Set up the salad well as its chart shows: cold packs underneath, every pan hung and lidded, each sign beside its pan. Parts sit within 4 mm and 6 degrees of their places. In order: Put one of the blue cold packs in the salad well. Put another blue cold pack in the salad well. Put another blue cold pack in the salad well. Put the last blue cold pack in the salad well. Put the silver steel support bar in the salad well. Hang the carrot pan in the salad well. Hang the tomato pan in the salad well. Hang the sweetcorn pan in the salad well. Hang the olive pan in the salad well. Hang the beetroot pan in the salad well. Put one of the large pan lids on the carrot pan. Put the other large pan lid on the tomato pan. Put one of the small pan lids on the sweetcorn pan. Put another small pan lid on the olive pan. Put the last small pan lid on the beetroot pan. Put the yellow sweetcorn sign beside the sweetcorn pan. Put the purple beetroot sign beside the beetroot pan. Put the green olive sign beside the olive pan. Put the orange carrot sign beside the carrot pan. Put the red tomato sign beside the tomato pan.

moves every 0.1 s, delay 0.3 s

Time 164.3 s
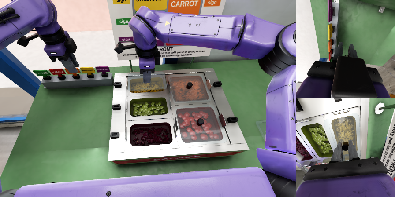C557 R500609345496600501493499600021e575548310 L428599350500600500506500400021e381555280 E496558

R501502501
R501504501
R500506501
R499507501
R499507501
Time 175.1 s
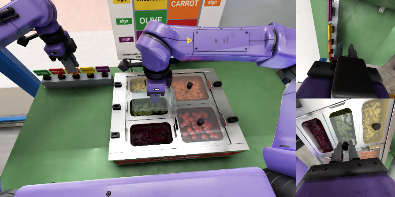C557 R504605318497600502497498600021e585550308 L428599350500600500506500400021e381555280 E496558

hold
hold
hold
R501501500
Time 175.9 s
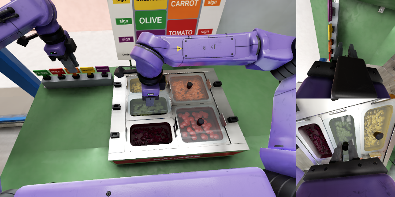C557 R502610319496600502495498600021e584552309 L428599350500600500506500400021e381555280 E496558

R500506500
R500507500
R500507500
R500507500
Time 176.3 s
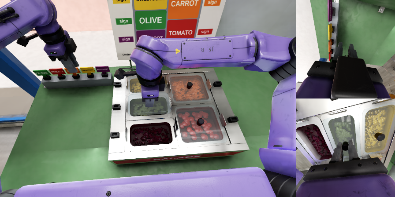C557 R502612319496600501495498600021e584553309 L428599350500600500506500400021e381555280 E496558

R500506500
R500507500
R500507499
R500507499
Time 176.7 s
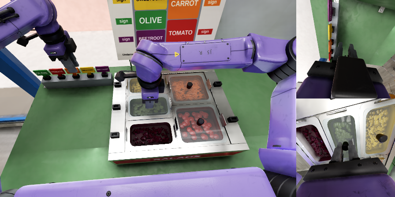C557 R502614319496600502495498600021e584554310 L428599350500600500506500400021e381555280 E496558

R500506499
R500500500
hold
hold
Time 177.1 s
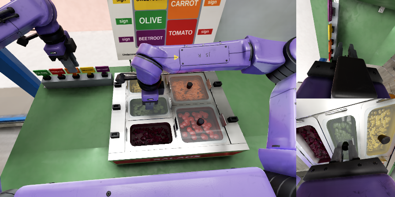C557 R502616319496600502495498600021e584555310 L428599350500600500506500400021e381555280 E496558

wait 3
R500500500500500500520
hold
R500500500500499500500
hold
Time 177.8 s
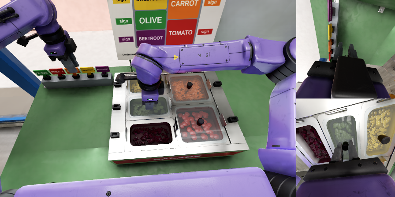C557 R502616319496600502495498600021e584555310 L428599350500600500506500400021e381555280 E496558

hold
hold
R500499500
R500492500
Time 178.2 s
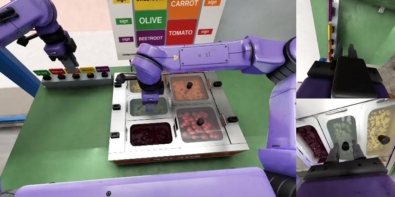C557 R502616319496600502494498600041e584555310 L428599350500600500506500400021e381555280 E496558

R501483499
R506471499500501500500
R513463498500504500500
R528468498500509500500
R544480497500515500500
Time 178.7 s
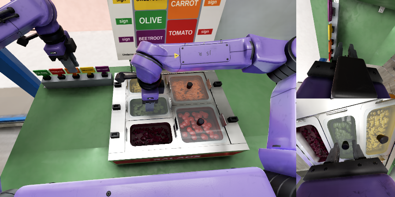C557 R502614319496600502494498600041e584554310 L428599350500600500506500400021e381555280 E496558

R557492497500519500500
R563498497500520500500
R564500497499521499500
R563500495499521499500
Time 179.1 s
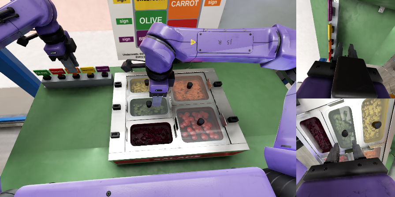C557 R513603318496600503506498600041e597549302 L428599350500600500506500400021e381555280 E496558

R562500495499521499500
R562500496500521499500
R563501497500521499500
R563501496500521499500
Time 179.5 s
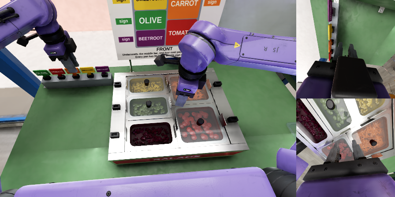C557 R532603316496600503528498596041e611552291 L428599350500600500506500400021e381555280 E496558

R563501495499521499500
R562502493499521499500
R562503492499520499500
R561504492500518499500
